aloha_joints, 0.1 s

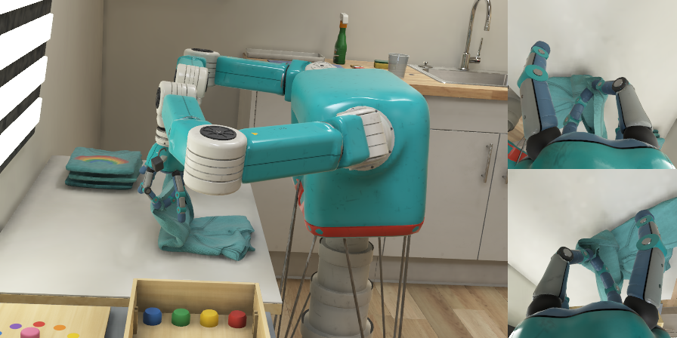R joints 92 35 -70 109 88 -93 -24, 404 -46 857, 9 -1 -100, -45 89 -5, 0, tips 0 -7 120, 76 0 122, 0 5 119, -83 0 119. L joints 78 56 -59 119 -93 97 114, 420 182 856, 8 1 -100, 81 58 7, 1, tips 0 8 120, 75 0 122, 0 -6 118, -83 0 119. Torso joints 311. Base. Camera 326 1573 1343, -6 -96 -28, -100 4 8
[1.370, 0.972, -1.032, 2.084, -1.630, 1.688, 1.991, 0.01, 0.000, 0.008, 0.120, 0.075, 0.000, 0.122, 0.000, -0.006, 0.118, -0.083, 0.000, 0.119, 1.609, 0.603, -1.214, 1.904, 1.530, -1.622, -0.416, 0.00, 0.000, -0.007, 0.120, 0.076, 0.000, 0.122, 0.000, 0.005, 0.119, -0.083, 0.000, 0.119, 0.311, 0.000, 0.000, 0.000]

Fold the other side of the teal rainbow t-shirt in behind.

[1.371, 0.975, -1.030, 2.098, -1.628, 1.689, 2.000, 0.00, 0.000, -0.014, 0.102, 0.076, 0.000, 0.121, 0.000, 0.021, 0.094, -0.085, 0.000, 0.118, 1.612, 0.604, -1.212, 1.916, 1.530, -1.624, -0.405, 0.00, 0.000, 0.015, 0.102, 0.076, 0.000, 0.121, 0.000, -0.023, 0.093, -0.085, 0.000, 0.118, 0.311, 0.026, 0.000, 0.002]
